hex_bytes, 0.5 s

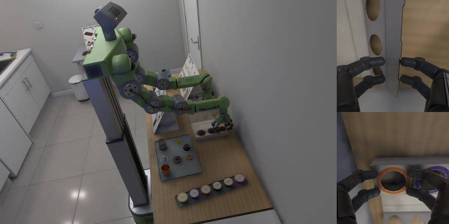R 202 1165 1222, -1 100 9, -99 0 -12, 46, tips 18 -31 131, 18 31 130, -18 31 130, -18 -31 130. L 131 1134 1448, 0 100 -1, -12 1 99, 23, tips 19 19 130, 18 -21 130, -18 -21 131, -18 21 132. Base. Camera 1203, -9 61 78, 99 15 0

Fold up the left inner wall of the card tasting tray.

7FE7FB8038008008008548008128008008008008008008008008008007F8944A71AA07FD805CC47FA81980B8008008008008008008008027F4800800800
